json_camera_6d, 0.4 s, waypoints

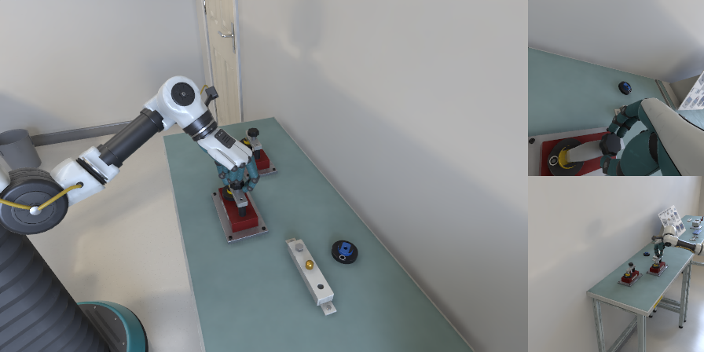R -63 15 682, 0 79 61, 95 20 -25, 34, tips 16 22 125, 24 70 125, 6 71 125, -10 42 57, -22 42 51. Base. Camera 548, 0 -79 -62
{"arm": {"position": [-0.063, 0.015, 0.682], "rotation": [0.319, -0.580, 0.750, 0.948, 0.199, -0.250], "gripper": 0.034, "thumb": [0.016, 0.022, 0.125], "index": [0.024, 0.070, 0.125], "middle": [0.006, 0.071, 0.125], "ring": [-0.010, 0.042, 0.057], "little": [-0.022, 0.042, 0.051]}, "base": [0.000, 0.000, 0.000]}

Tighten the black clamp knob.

{"arm": {"position": [-0.062, 0.014, 0.684], "rotation": [-0.496, -0.536, 0.683, 0.868, -0.307, 0.389], "gripper": 0.035, "thumb": [0.015, 0.021, 0.125], "index": [0.024, 0.071, 0.125], "middle": [0.006, 0.072, 0.125], "ring": [-0.010, 0.042, 0.061], "little": [-0.021, 0.040, 0.056]}, "base": [0.000, 0.000, 0.000]}
